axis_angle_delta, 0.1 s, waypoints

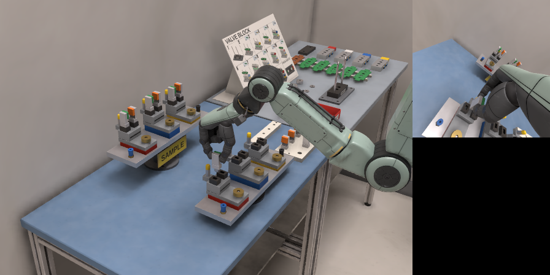R 590 -12 1051, -1 -1 -100, 97 -24 0, 7, tips 19 38 148, 21 73 150, 8 54 76, -14 52 67. Base. Camera 228 1074 1763, 29 -82 -50, -94 -34 0

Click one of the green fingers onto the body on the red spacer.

position: 0.2 0.5 -1.4; rotation: 0.44 -0.42 0.79 0.7; gripper: 0.0; thumb: 0.4 1.8 -0.5; index: 0.3 -1.6 -0.6; middle: 0.0 -0.1 0.1; ring: 0.0 0.0 0.0
base: 0.0 0.0 0.0
